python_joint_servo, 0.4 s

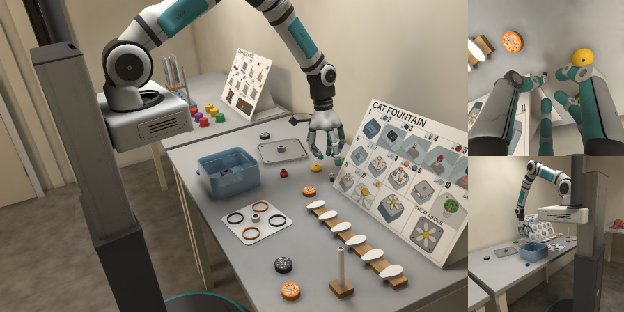R joints 8 55 94 -16 36 5, 588 -114 94, -9 -15 -98, 100 -1 -9, 28, tips 0 -22 147, 35 -11 147, 13 18 147, -13 18 147, -85 -28 146. Torso joints 833. Base. Camera -122 -983 686, 36 82 -45, 87 -46 -14
arm.servo_j([0.140, 0.962, 1.639, -0.277, 0.623, 0.094])
arm.gripper.move(0.028)
arm.move_thumb(0.000, -0.022, 0.147)
arm.move_index(0.035, -0.011, 0.147)
arm.move_middle(0.013, 0.018, 0.147)
arm.move_ring(-0.013, 0.018, 0.147)
arm.move_little(-0.085, -0.028, 0.146)
torso.move(0.833)
base.move(0.000, 0.000, 0.000)

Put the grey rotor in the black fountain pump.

arm.servo_j([0.155, 1.008, 1.610, -0.287, 0.603, 0.090])
arm.gripper.move(0.029)
arm.move_thumb(0.000, -0.023, 0.146)
arm.move_little(-0.085, -0.028, 0.147)
